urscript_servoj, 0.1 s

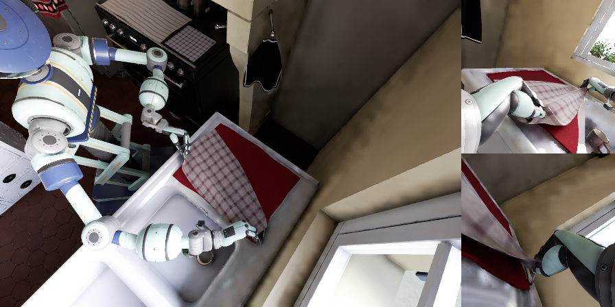R joints 48 59 -39 61 112 -14 -71, 733 -571 962, 71 -22 -67, 69 37 62, 0, tips 16 40 125, 22 52 126, 3 49 125, -12 47 122. L joints 72 11 -93 112 5 -65 143, 485 -204 958, 18 -83 -53, -98 -15 -9, 0, tips 18 -42 126, 23 -54 127, 8 -50 127, -13 -47 122. Torso joints 371. Camera 607 -625 1842, 8 41 -91, 99 -12 4
servoj([0.8351, 1.0288, -0.6837, 1.0704, 1.9494, -0.2439, -1.2372]) # right
rq_move(255) # right
set_thumb([0.016, 0.040, 0.125]) # right
set_index([0.022, 0.052, 0.126]) # right
set_middle([0.003, 0.049, 0.125]) # right
set_ring([-0.012, 0.047, 0.122]) # right
servoj([1.2555, 0.1926, -1.6259, 1.9507, 0.0806, -1.1431, 2.5044]) # left
rq_move(255) # left
set_thumb([0.018, -0.042, 0.126]) # left
set_index([0.023, -0.054, 0.127]) # left
set_middle([0.008, -0.050, 0.127]) # left
set_ring([-0.013, -0.047, 0.122]) # left
set_torso([0.371])

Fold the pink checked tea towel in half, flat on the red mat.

servoj([0.8778, 1.0390, -0.7451, 1.0687, 1.9034, -0.2461, -1.1753]) # right
rq_move(254) # right
set_thumb([0.019, 0.075, 0.108]) # right
set_index([0.018, 0.030, 0.116]) # right
set_middle([0.004, 0.042, 0.120]) # right
servoj([1.2372, 0.1812, -1.5907, 1.9435, 0.1308, -1.1913, 2.5347]) # left
set_thumb([0.019, -0.079, 0.108]) # left
set_index([0.019, -0.031, 0.116]) # left
set_middle([0.005, -0.037, 0.120]) # left
